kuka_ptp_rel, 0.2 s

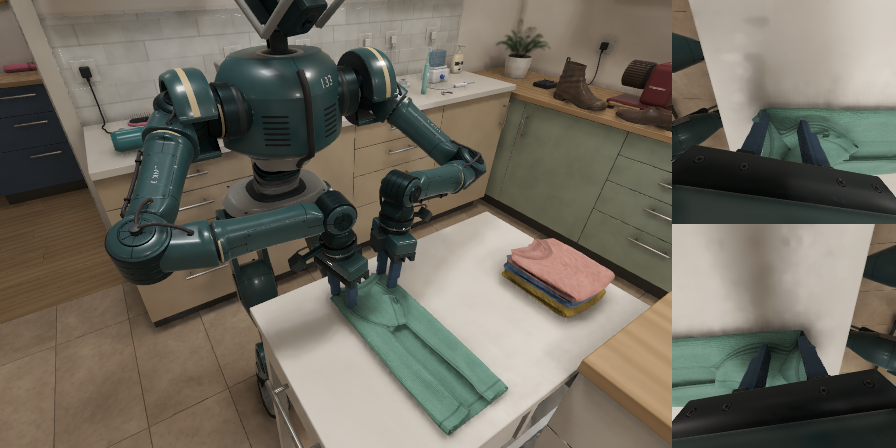R joints 70 29 -88 113 -109 85 164, 370 -49 846, 1 9 -100, -99 -16 -3, 40. L joints 52 29 -68 116 -120 98 155, 369 63 847, 4 -10 -99, 98 -19 6, 40. Torso joints 379. Base. Camera 827 -346 1402, -70 43 -57, 52 85 0

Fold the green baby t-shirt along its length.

R: PTP_REL {A1 -0.42, A2 -0.03, A3 -0.29, A4 -0.27, A5 -0.52, A6 -0.38, A7 -0.14}
L: PTP_REL {A1 -0.19, A2 -0.11, A3 -0.20, A4 -0.42, A5 -0.33, A6 -0.35, A7 -0.24}
